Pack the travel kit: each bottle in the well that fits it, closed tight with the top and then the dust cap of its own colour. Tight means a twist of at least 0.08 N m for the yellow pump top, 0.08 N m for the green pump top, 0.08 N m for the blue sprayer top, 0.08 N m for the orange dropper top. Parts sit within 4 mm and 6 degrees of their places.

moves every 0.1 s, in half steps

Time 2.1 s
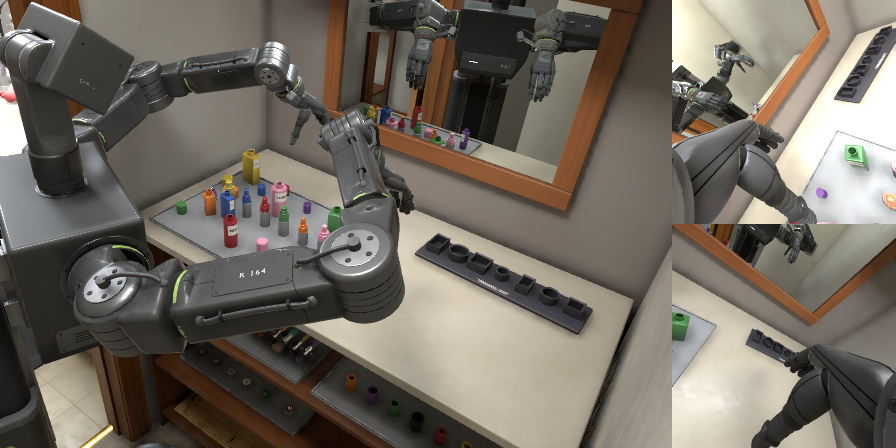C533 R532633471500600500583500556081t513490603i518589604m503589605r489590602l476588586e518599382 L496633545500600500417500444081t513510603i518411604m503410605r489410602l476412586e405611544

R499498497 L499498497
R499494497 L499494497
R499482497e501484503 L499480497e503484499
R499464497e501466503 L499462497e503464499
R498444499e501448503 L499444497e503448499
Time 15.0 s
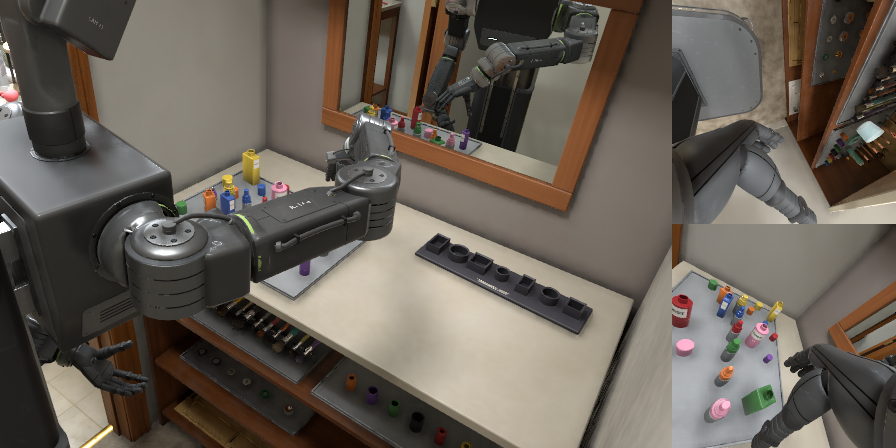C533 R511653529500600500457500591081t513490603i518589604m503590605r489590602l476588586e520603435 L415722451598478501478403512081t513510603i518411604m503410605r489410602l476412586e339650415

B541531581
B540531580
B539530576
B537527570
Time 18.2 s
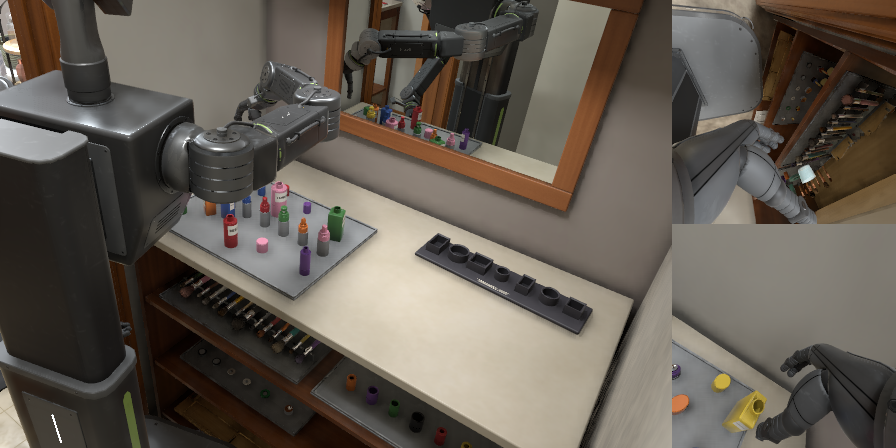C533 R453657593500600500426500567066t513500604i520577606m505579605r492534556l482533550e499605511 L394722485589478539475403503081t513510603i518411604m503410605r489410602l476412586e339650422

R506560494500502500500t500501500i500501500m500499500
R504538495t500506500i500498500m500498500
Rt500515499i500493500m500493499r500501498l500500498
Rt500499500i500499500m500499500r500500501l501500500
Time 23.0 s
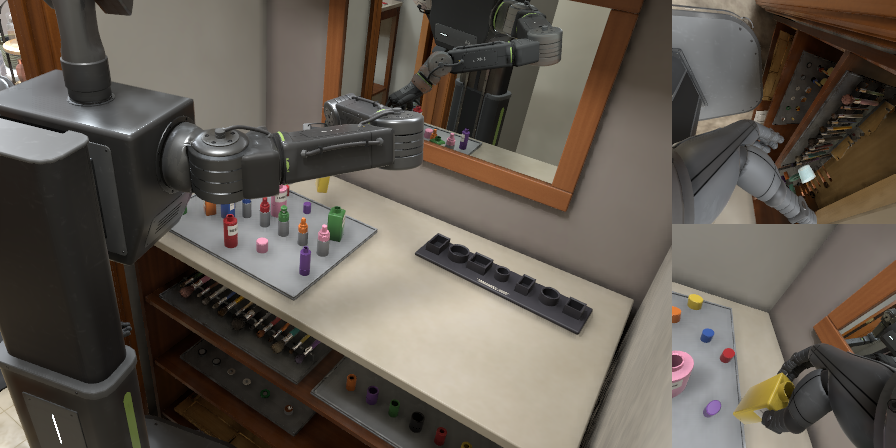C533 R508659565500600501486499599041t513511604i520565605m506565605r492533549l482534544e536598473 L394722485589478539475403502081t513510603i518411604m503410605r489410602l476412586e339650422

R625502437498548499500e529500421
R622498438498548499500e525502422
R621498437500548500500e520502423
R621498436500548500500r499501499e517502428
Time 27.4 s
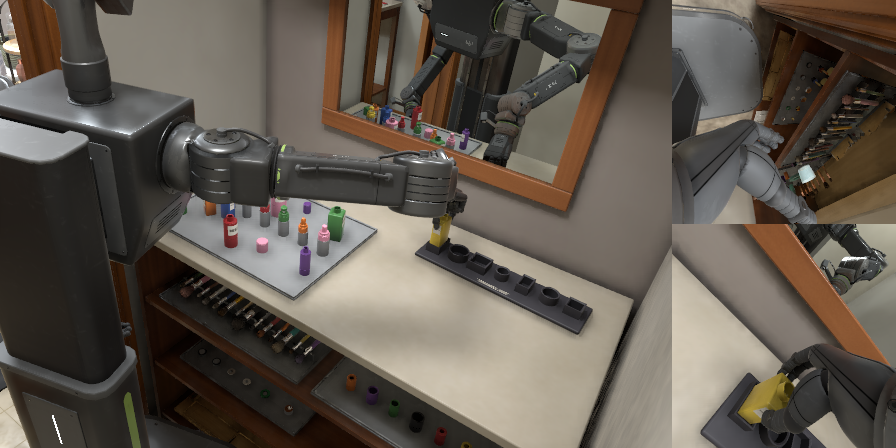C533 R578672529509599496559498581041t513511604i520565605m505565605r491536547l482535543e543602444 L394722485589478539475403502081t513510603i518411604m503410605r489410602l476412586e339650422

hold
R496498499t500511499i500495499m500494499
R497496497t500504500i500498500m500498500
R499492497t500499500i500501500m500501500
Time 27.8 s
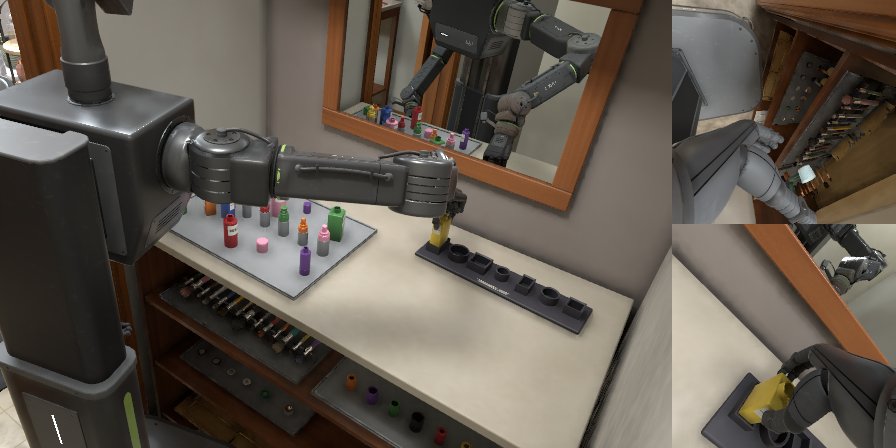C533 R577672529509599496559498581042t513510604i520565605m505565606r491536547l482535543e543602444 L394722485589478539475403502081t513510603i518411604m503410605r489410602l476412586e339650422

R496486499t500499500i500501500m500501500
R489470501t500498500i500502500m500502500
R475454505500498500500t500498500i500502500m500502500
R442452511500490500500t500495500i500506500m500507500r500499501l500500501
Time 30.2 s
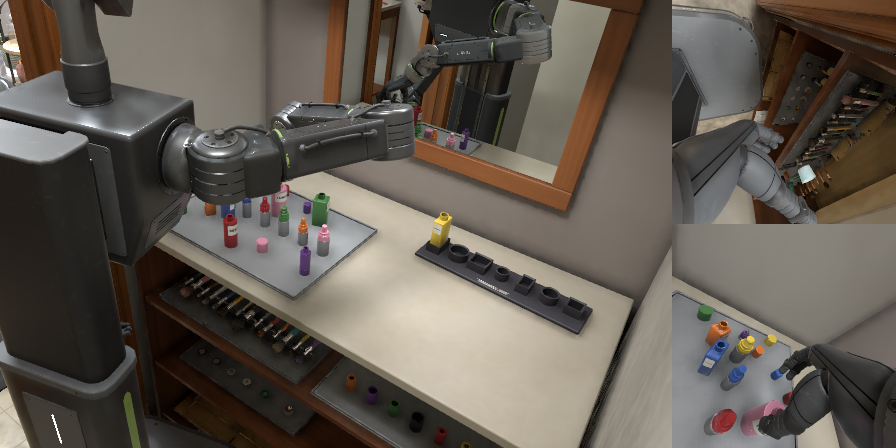C533 R471663552502600500449501586056t513505604i520573605m505573606r491534555l482533550e531597483 L394722485589478539475403503081t513510603i518411604m503410605r489410602l476412586e339650422

R364508526501474504500
R386524521
R415534515
R451532508502498501500
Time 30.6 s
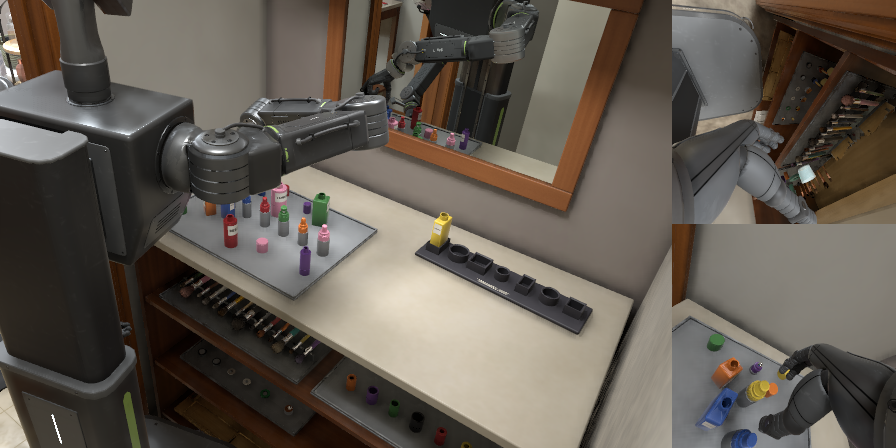C533 R448667557500600500437500578056t513505604i520573605m505573606r491534555l482533550e521601496 L394722485589478539475403503081t513510603i518411604m503410605r489410602l476412586e339650422

hold
R492506498
R499500497500500500500e497494503
hold
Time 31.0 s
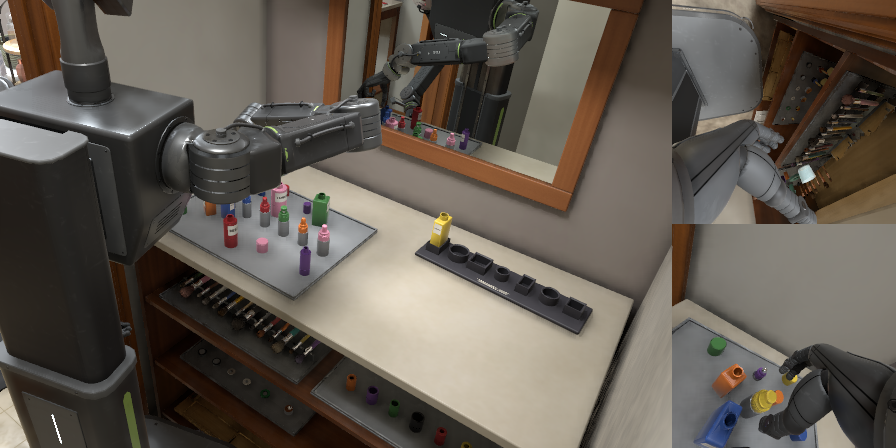C533 R445669557500600500437500577056t513505604i520573605m505573606r491534555l482533550e519603498 L394722485589478539475403503081t513510603i518411604m503410605r489410602l476412586e339650422

hold
hold
hold
hold
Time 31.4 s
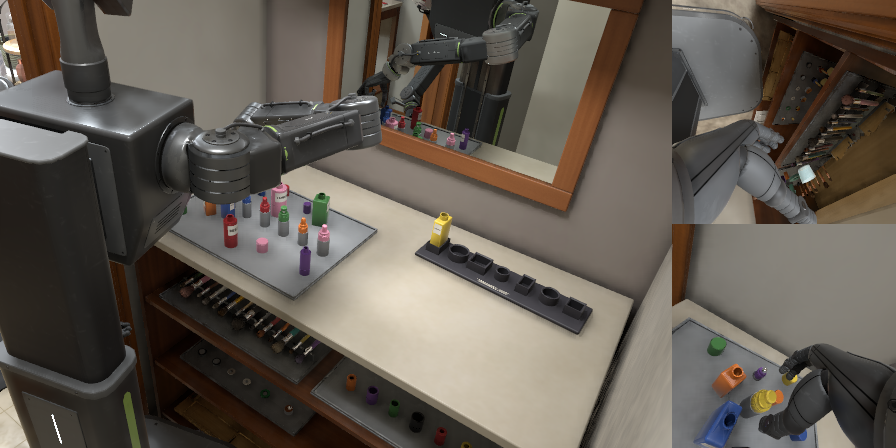C533 R445669558500600500437500577056t513505604i520573605m505573606r491534555l482533550e518602498 L394722485589478539475403503081t513510603i518411604m503410605r489410602l476412586e339650422

hold
R501500496
hold
hold
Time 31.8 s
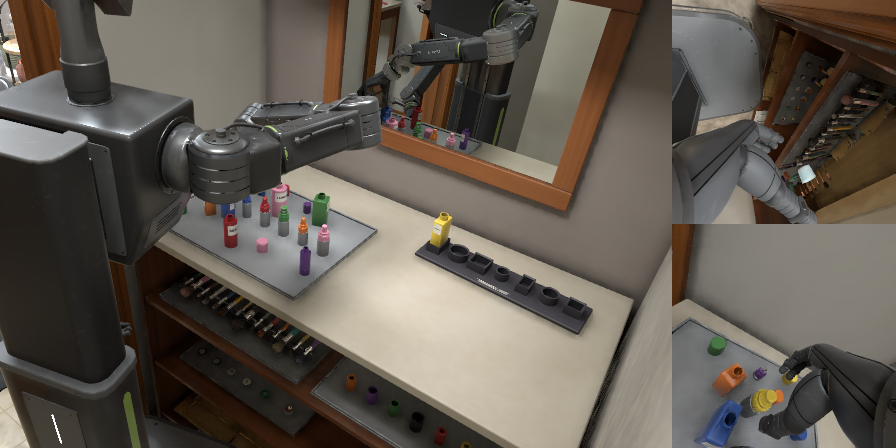C533 R446669558500600500437500577056t513505604i520573605m505573606r491534555l482533550e518602498 L394722485589478539475403503081t513510603i518411604m503410605r489410602l476412586e339650422

hold
hold
R500508500t500505500i500495500m500495500
R497516501
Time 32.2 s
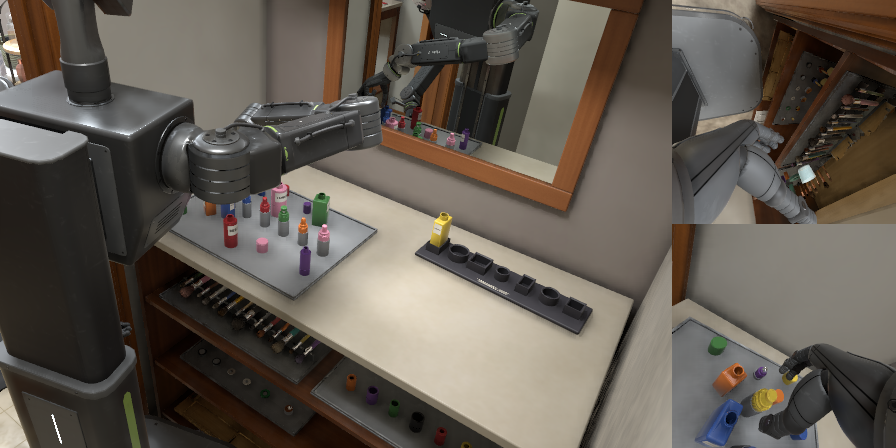C533 R446669557500600500437500577054t513506605i520572605m505572606r491534555l482533550e519602498 L394722485589478539475403503081t513510603i518411604m503410605r489410602l476412586e339650422

R497530501t499505500i500495500m500495500
R497540501t499502500i500499500m500499500
R500544500t500506500i500497500m500497499l500500499
R500540500t500501500i500499500m500499500l500500501
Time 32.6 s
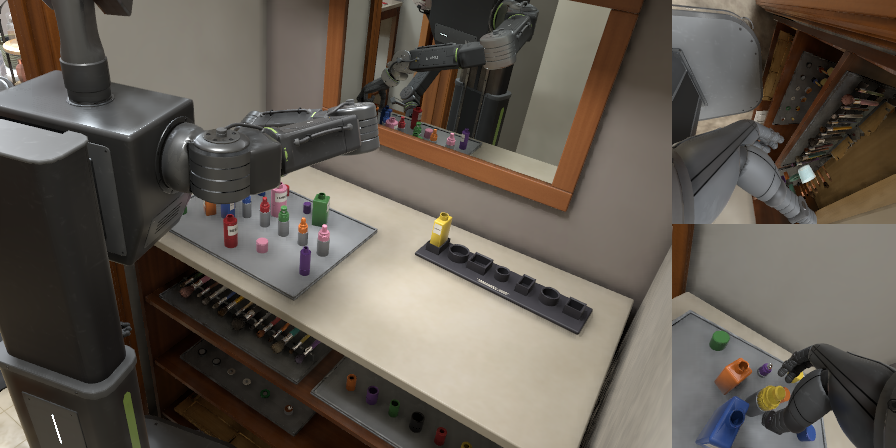C533 R445675558500600500437500577044t513511605i520568605m505568605r491534555l482533550e517606499 L394722485589478539475403503081t513510603i518411604m503410605r489410602l476412586e339650422

R500526500t500505500i500497500m500496500l501500500
Rt500499500i499500500m501500500l500500501
Ri500501500m500501500
Ri500501500
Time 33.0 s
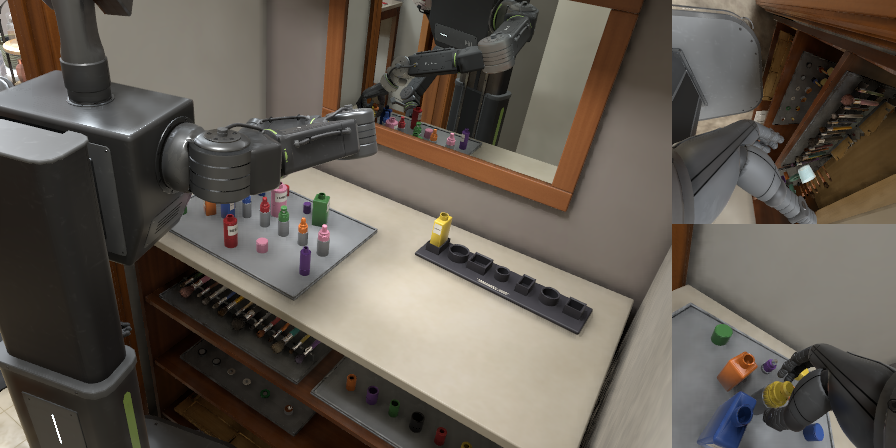C533 R445679558500600500437500577041t513513605i520566605m506566605r491534555l482533550e517608499 L394722485589478539475403503081t513510603i518411604m503410605r489410602l476412586e339650422

hold
hold
Rt500505500i500495500m500495500
hold
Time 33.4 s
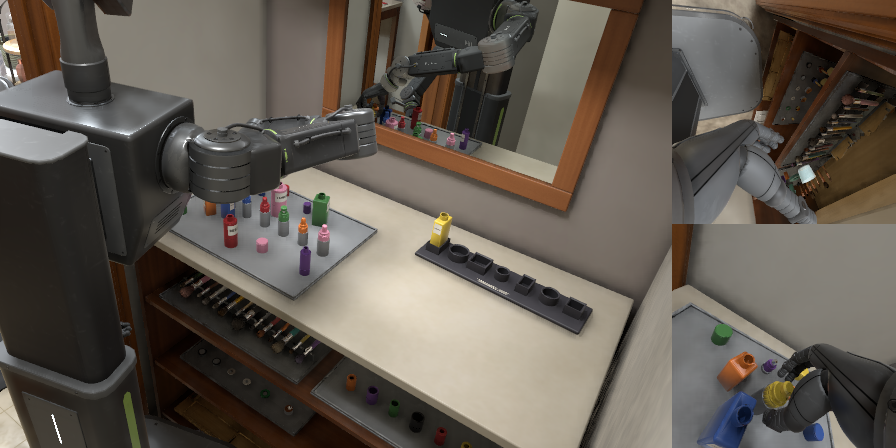C533 R445679558500600500437500577041t513513605i520566605m505566605r491534555l482533550e517608499 L394722485589478539475403503081t513510603i518411604m503410605r489410602l476412586e339650422

Rt500505500i500495500m500495500
Rt500504500i500494500m500495500
Rt500504500i500494500m500495500
Rt500504500i500494500m500495500
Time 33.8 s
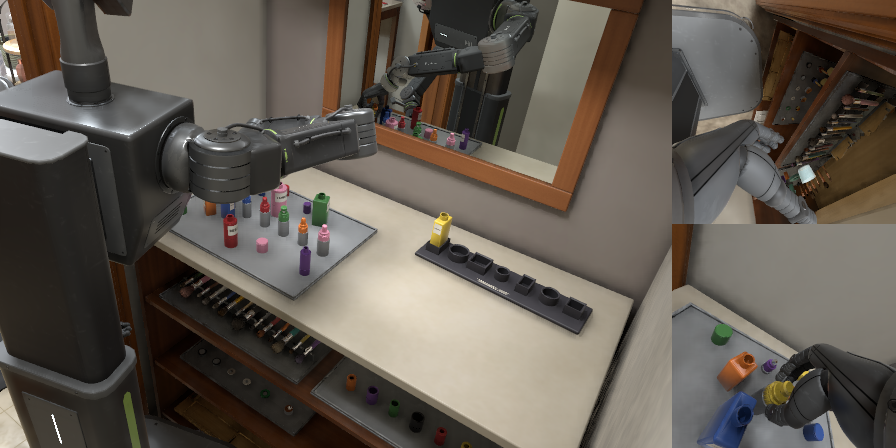C533 R445679558500600500437500577027t513519605i520558606m505559605r491534555l482533550e517608499 L394722485589478539475403503081t513510603i518411604m503410605r489410602l476412586e339650422

Rt500505500i500494500m500495500
Rt500500499i500499500m500495500
R499486497m500494500
R499462496t501508499i499495499m500498499l501500499
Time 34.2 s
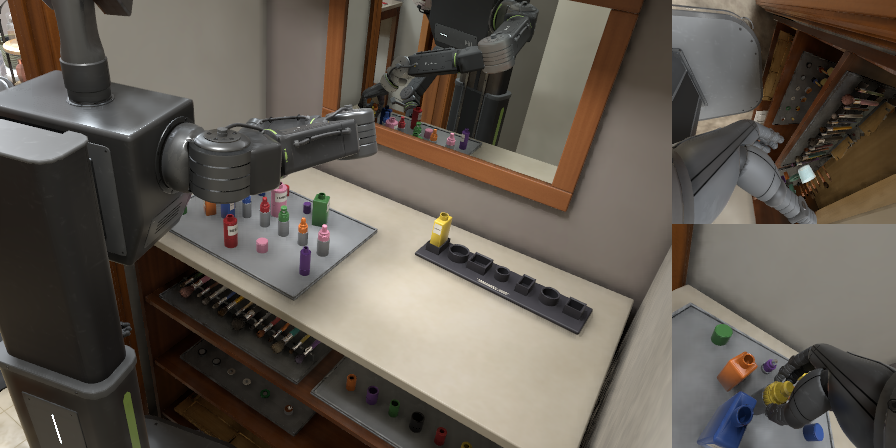C533 R445678558500600500437500577024t513518604i520556606m505554606r491534555l482533551e517608499 L394722485589478539475403503081t513510603i518411604m503410605r489410602l476412586e339650422

R502432494t501515497i499492498m500497498r500500498l501500498e513454493
R507406492500502500500t501513498i499494499m500498498
R529398488t500512497i499493498m500496498r500500498l501500498
R559398481500504500500t501513497i499492498m500494498r500500498l501500498
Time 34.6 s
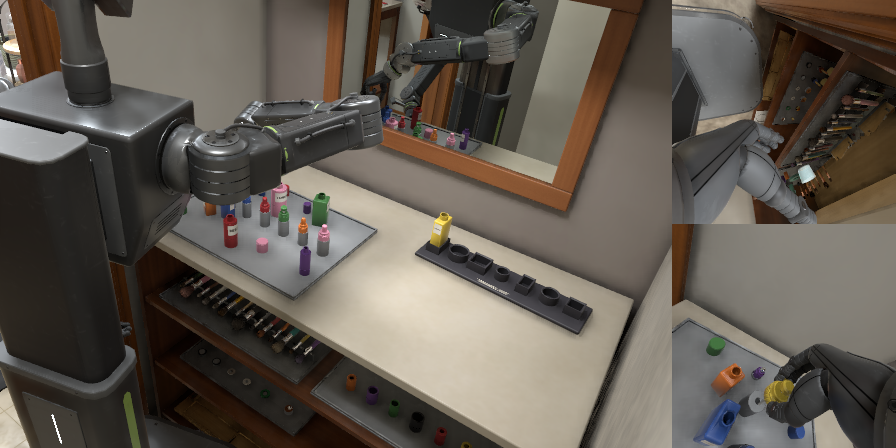C533 R447666557500600500437500578022t513521604i520555606m505555605r492534553l483533548e520600497 L394722485589478539475403503081t513510603i518411604m503410605r489410602l476412586e339650422

R593416477500504500500t501515496i499491497m500493497r500500498
R617438474500506500500t502516496i499490497r500500498l500500498e567466414
R632460473500506500500t502517495r500500498l500500498e566478405
R639472471498506499500r500500498l500500498
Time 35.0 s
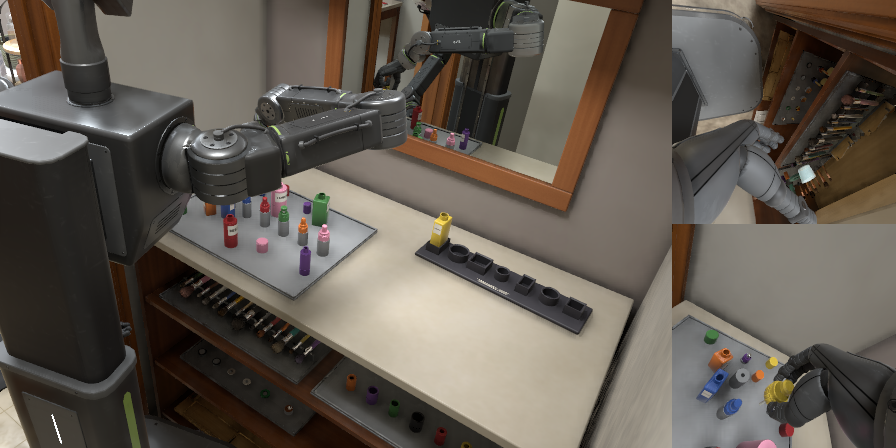C533 R463654554500600501439499580021t512521604i521554606m506554605r492534551l482533546e530594484 L394722485589478539475403503081t513510603i518411604m503410605r489410602l476412586e339650422

R642482469498506499500r500500498l500500498
R644484470498506499500
R646486471498506499500
R649482472500506500500r500501499l500501499
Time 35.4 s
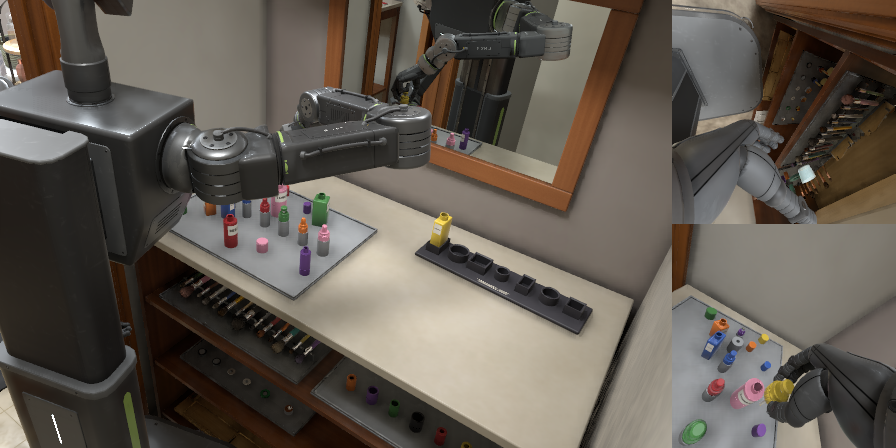C533 R483652550500600500442499581021t512521604i521554606m506554605r492534549l482533544e538594468 L394722485589478539475403503081t513510603i518411604m503410605r489410602l476412586e339650422

R652482471500506500500e525510416
R651484468500506500500e518508422
R649488467e514506431
R647490467499506497500r500501499l500501499e509508444
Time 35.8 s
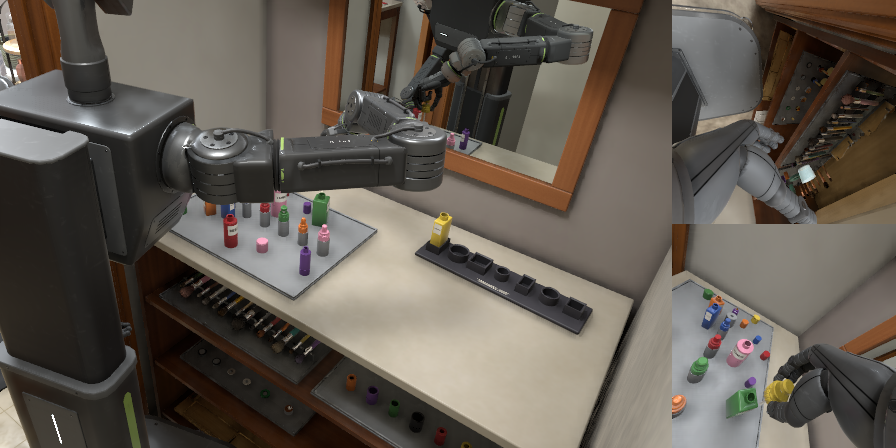C533 R511649544499600501445499583020t513521604i521554606m506554605r492534548l482534543e542596454 L394722485589478539475403502081t513510603i518411604m503410605r489410602l476412586e339650422

R646488469499506497500e506506454
R648486469499506497500e504504468
R648482469500506500500
R647482467500506500500
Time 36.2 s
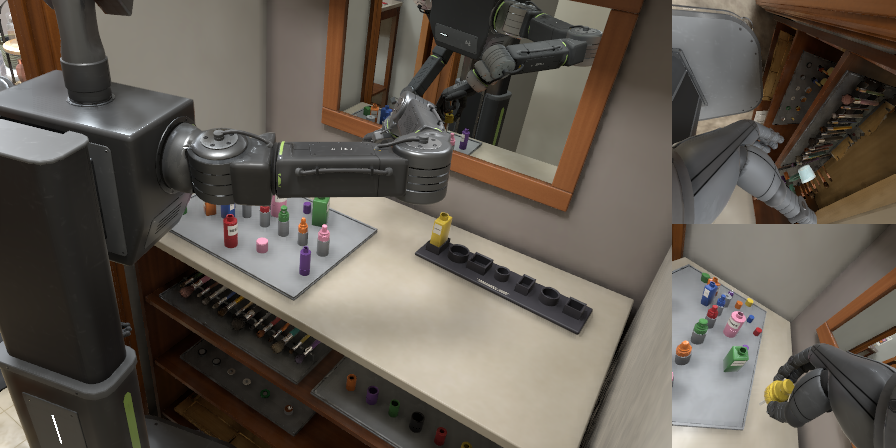C533 R535647539499600500447499585020t513521604i521554606m506554605r492535547l482535543e543597447 L394722485589478539475403502081t513510603i518411604m503410605r489410602l476412586e339650422

R646484464500506500500
R646490462499506497500
R644498462499506497500
R641510465
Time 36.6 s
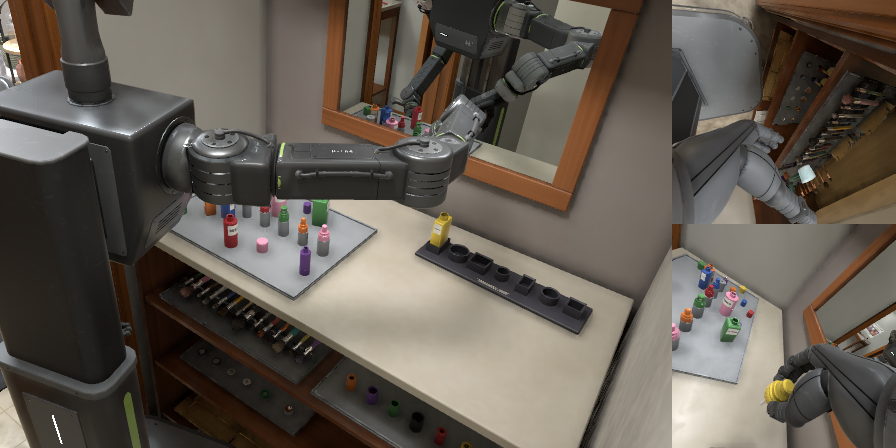C533 R560645533499600500450499587020t513521604i521554606m506554605r492535547l482535543e543598447 L394722485589478539475403502081t513510603i518411604m503410605r489410602l476412586e339650422

R620526471t503517496i497490497r499501500e494508551
R586544479e493512548
R550546487
R523534493
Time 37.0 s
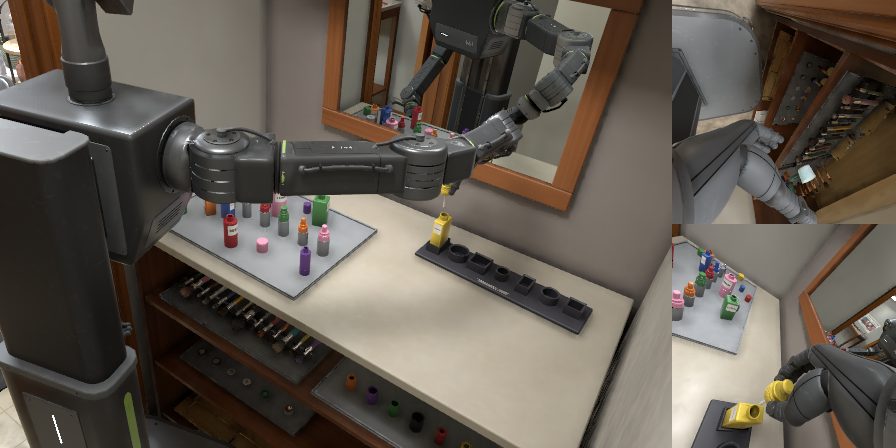C533 R575649529499600501451499587021t513521605i520555606m505554605r491536547l482535543e542600455 L394722485589478539475403502081t513510603i518411604m503410605r489410602l476412586e339650422

hold
hold
hold
hold
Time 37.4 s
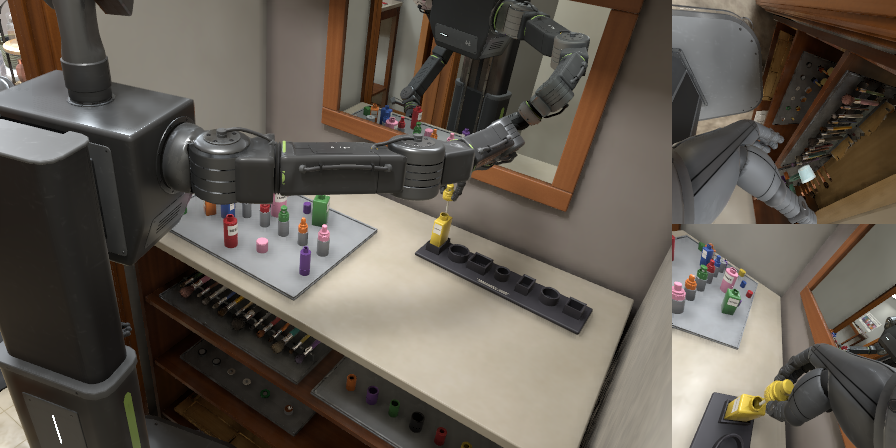C533 R578653528500600500451500587021t514521605i520555606m505554605r491536547l482535543e541601456 L394722485589478539475403503081t513510603i518411604m503410605r489410602l476412586e339650422

hold
R496498499
R494498500
hold
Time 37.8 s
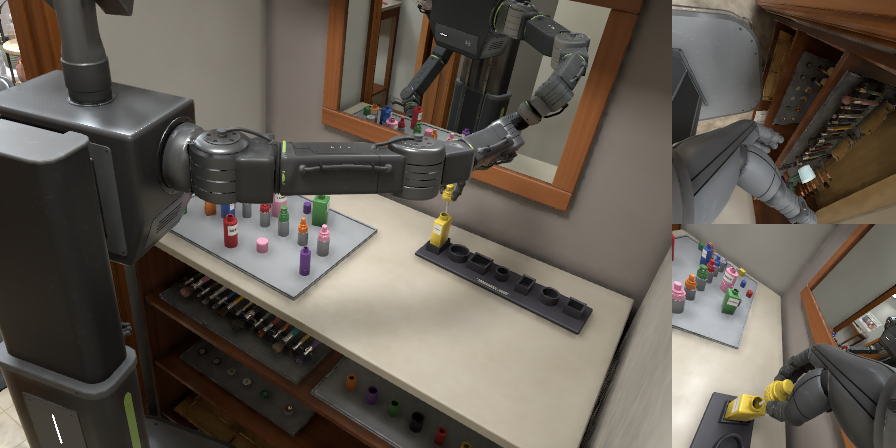C533 R577653528500600500451500587021t514521605i520555606m505554605r491536547l482535543e541601456 L394722485589478539475403503081t513510603i518411604m503410605r489410602l476412586e339650422

hold
Rt501517495
hold
hold
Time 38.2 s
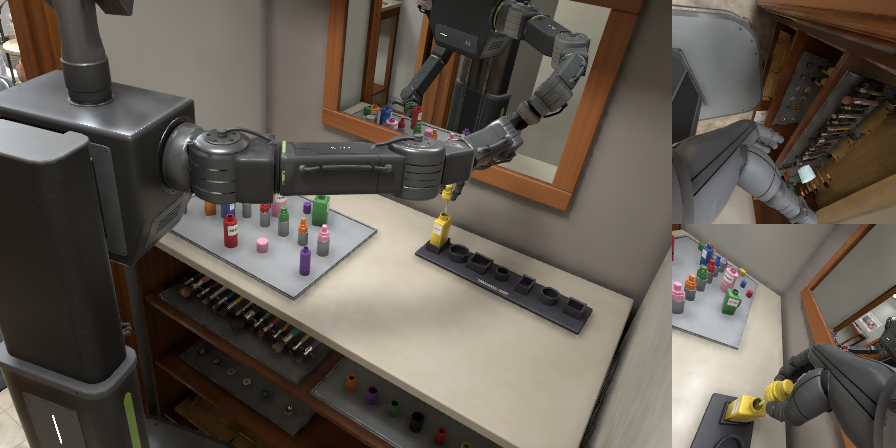C533 R577653529500600500451500587021t513521605i520555606m505554605r491536547l482535543e542601456 L394722485589478539475403503081t513510603i518411604m503410605r489410602l476412586e339650422

R502502501498500506500
R503508499496500511500
R502526501496500511500
R501544498
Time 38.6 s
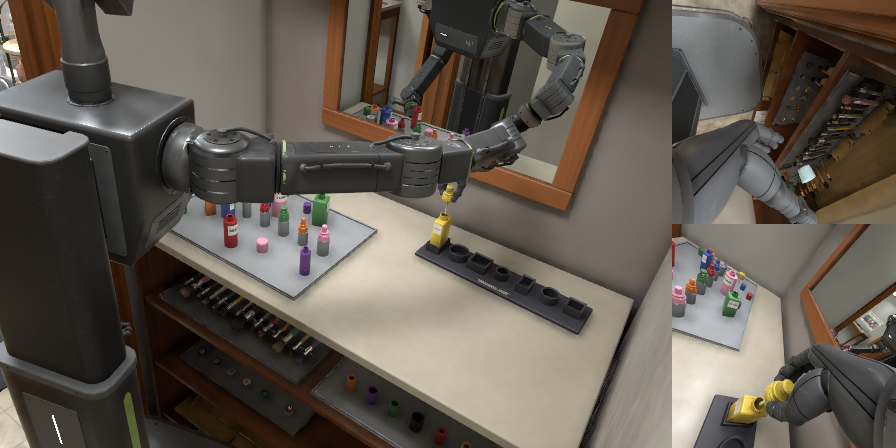C533 R578654528495600499451499587021t513521605i520555606m505554605r491536547l482535543e541602460 L394722485589478539475403502081t513510603i518411604m503410605r489410602l476412586e339650422

R498554499
R499552497
R498536499
hold
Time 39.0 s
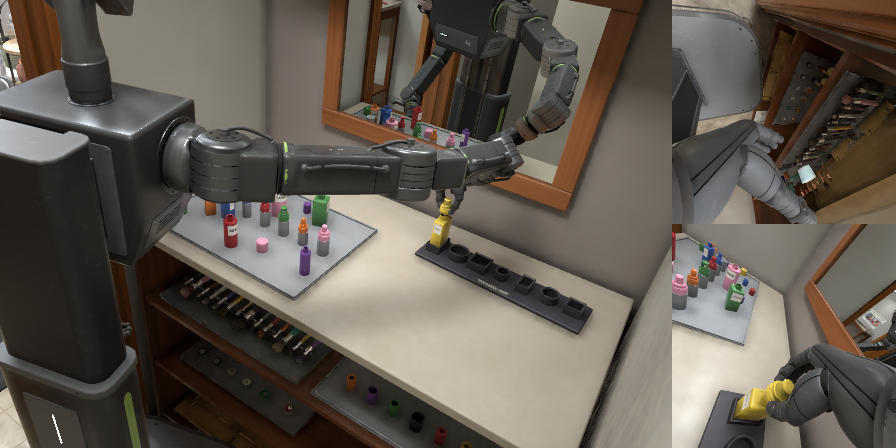C533 R578663528494600498451499587021t513521605i520555606m505554605r491536547l482535543e540606463 L394722485589478539475403503081t513510603i518411604m503410605r489410602l476412586e339650422

hold
hold
Rt500517495m500494498
hold
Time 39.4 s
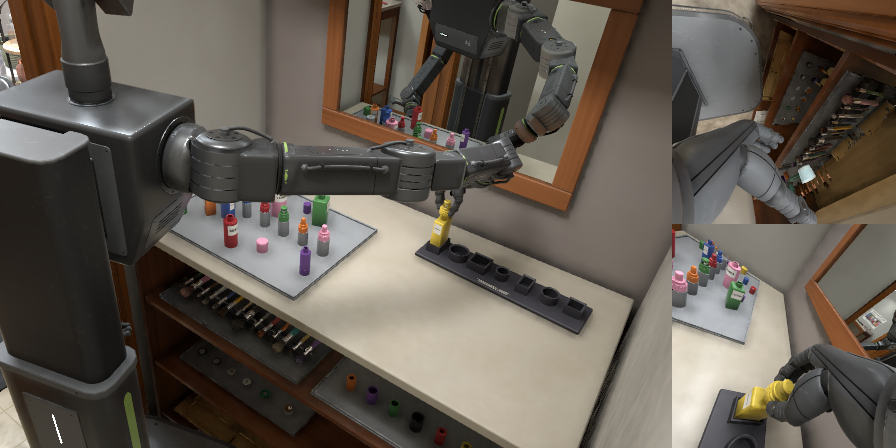C533 R578664529494600498451499587021t513521605i520555606m505554605r491536547l482535543e539607463 L394722485589478539475403503081t513510603i518411604m503410605r489410602l476412586e339650422

R498498499
R498500499
R498504499499502502500
R500508500
